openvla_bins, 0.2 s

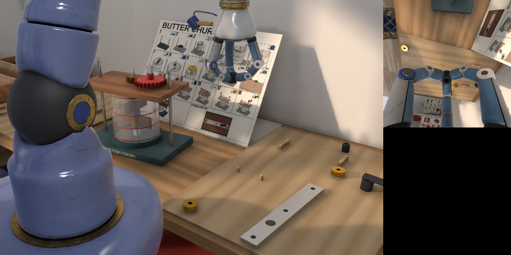R 87 -100 895, 2 92 39, 82 -24 51, 13, tips 0 -15 132, 12 7 132, -13 7 132. Base. Camera 475, -1 -92 -39

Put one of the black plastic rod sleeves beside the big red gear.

107 109 134 128 137 132 0 128 128 128 128 128 128 128 128 128 128 128 128
